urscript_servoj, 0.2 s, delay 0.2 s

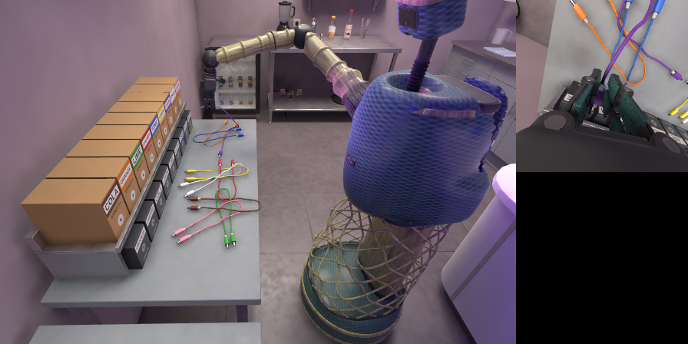R joints 147 67 23 91 -71 -71 7, 718 -638 1019, 13 2 -99, -7 100 1, 15. Torso joints 615. Base. Camera 675 779 1637, -12 -78 -61, -99 15 1
servoj([2.5728, 1.1628, 0.4098, 1.5919, -1.2330, -1.2456, 0.1175])
rq_move(221)
set_torso([0.615])
set_base([0.000, 0.000, 0.0000])

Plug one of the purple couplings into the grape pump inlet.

servoj([2.3868, 1.1157, 0.4122, 1.4996, -1.2262, -1.0902, 0.2544])
rq_move(254)
set_base([0.000, 0.000, -0.0007])
